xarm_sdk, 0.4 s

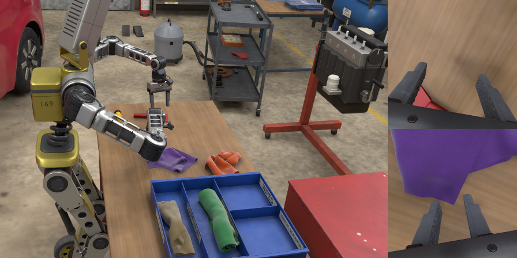R 349 -75 50, 0 0 -100, 60 -80 0, 32. L 430 238 144, 5 -17 -98, -97 -26 0, 70. Base. Camera 67 -1705 1130, 24 84 -49, 97 -23 7
right.set_servo_cartesian([349.3, -75.2, 49.5, -180.0, 0.1, 37.1])
right.set_gripper_position(244)
left.set_servo_cartesian([429.5, 238.0, 144.3, -179.7, -10.3, -75.3])
left.set_gripper_position(537)
base.move(0.0, 0.0, 0.0)

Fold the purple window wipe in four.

right.set_servo_cartesian([343.2, -72.2, 49.9, -180.0, 0.1, 21.7])
right.set_gripper_position(275)
left.set_servo_cartesian([429.5, 238.0, 144.6, -179.7, -10.3, -75.3])
base.move(-0.2, 0.0, 0.0)
